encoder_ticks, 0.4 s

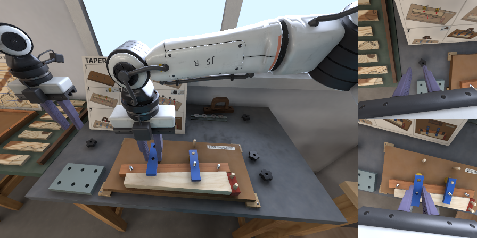R joints 111 -1 -98 90 -69 82 -94, 368 83 100, 0 0 -100, 4 -100 0, 25. L joints 121 61 -117 93 104 -90 32, 469 379 113, 0 0 -100, 5 -100 0, 35. Torso joints 326. Base. Camera 153 3 441, 74 3 -67, 3 -100 0
3305,2033,929,3074,1259,2976,978,25,3426,2746,716,3110,3233,1025,2408,35,326,0,0,2048

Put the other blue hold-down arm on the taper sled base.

3295,2034,920,3083,1247,2965,979,0,3426,2746,716,3110,3233,1025,2408,35,326,0,0,2048
